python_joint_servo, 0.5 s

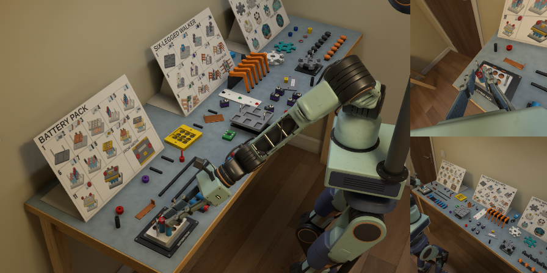R joints -81 49 -42 122 -8 -30 43, 502 396 98, 68 39 -62, 49 -87 -1, 21. Torso joints 404. Base. Camera 150 1352 1173, 21 -76 -61, -96 -26 1
arm.servo_j([-1.421, 0.848, -0.736, 2.124, -0.139, -0.516, 0.758])
arm.gripper.move(0.021)
torso.move(0.404)
base.move(0.000, 0.000, 0.000)

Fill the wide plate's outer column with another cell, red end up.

arm.servo_j([-1.562, 0.701, -0.848, 2.175, -0.037, -0.275, 0.747])
